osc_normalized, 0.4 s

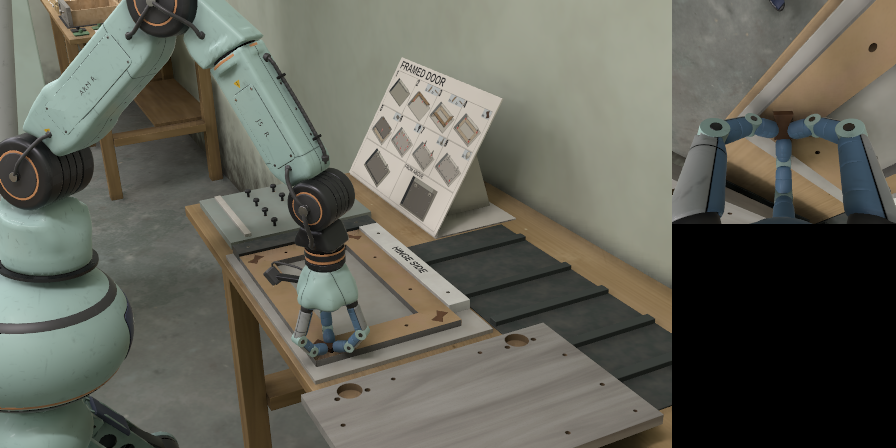R 313 -338 3, 0 1 -100, 97 25 0, 11, tips 0 -15 132, 11 7 132, -11 6 132. Base. Camera -71 -1340 699, 34 84 -41, 92 -40 -5

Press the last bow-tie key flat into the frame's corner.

[0.000, 0.000, 0.000, 0.000, 0.000, 0.000, 0.83, 0.000, -0.020, 0.009, 0.027, 0.024, 0.016, -0.029, 0.019, 0.012, 0.000, 0.000, 0.000]
